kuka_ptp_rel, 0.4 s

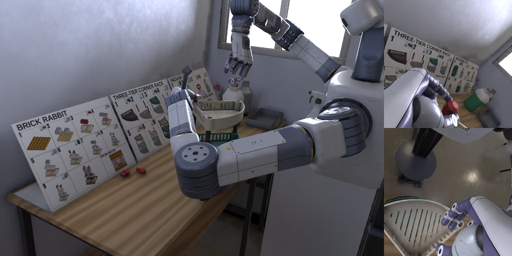R joints 118 19 -81 92 122 -96 -77, 451 -9 430, 53 -8 -85, -75 42 -51, 30, tips 15 24 124, 24 69 125, 6 70 125, -10 40 66, -22 39 60. L joints 70 43 -68 101 104 -23 55, 581 -9 333, -21 -95 -23, -98 21 1, 10, tips 15 -29 124, 15 -63 126, 7 -45 63, -10 -43 55, -22 -42 50. Torso joints 729. Camera 32 1022 659, 44 -82 -36, -87 -49 6

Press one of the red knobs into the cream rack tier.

R: GRIP(30.5)
L: PTP_REL {A1 -2.39, A2 -0.25, A3 0.51, A4 -0.32, A5 0.49, A6 0.67, A7 -2.35}
L: GRIP(0.0)
